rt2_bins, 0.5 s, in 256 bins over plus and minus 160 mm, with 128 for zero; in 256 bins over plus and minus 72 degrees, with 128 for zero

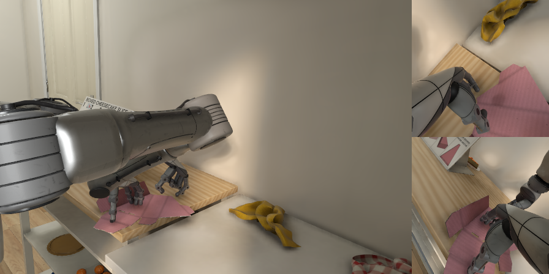R 573 83 16, 2 0 -100, 99 16 2, 104, tips 9 -10 133, 25 112 135, 7 113 135, -11 113 131. L 746 25 19, -30 17 -94, -82 45 34, 29, tips 15 -19 122, 17 -82 124, 7 -47 80, -11 -43 72. Base. Camera -103 -596 527, 84 48 -27, 51 -86 6

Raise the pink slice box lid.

0 128 128 128 128 128 128 0 128 128 128 128 128 128 128 128 128 128 128 128 116 135 126 127 128 127 184 128 128 128 128 128 128 128 128 128 128 128 128 128 128 128
